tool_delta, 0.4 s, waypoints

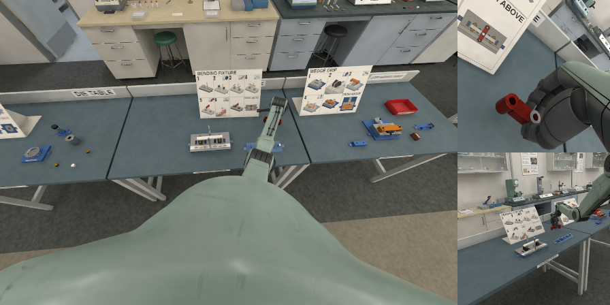R 291 761 689, 16 99 -4, 24 0 97, 19, tips 20 36 148, 30 74 150, 9 74 150, -14 51 68. Camera 834, 0 87 50, 100 0 0

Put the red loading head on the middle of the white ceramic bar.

R572448451492500451486t502519494i499492497m499490496r500500500
